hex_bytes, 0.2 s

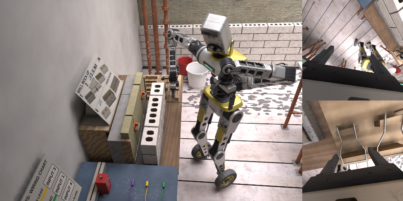R 74 1423 1678, 0 100 0, 12 0 99, 90. L 287 911 995, 0 100 0, -46 0 89, 110. Base. Camera 1470, -5 66 75, 100 8 0

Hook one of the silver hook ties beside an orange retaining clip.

8018008208008008002ED800800800800800800000800800800
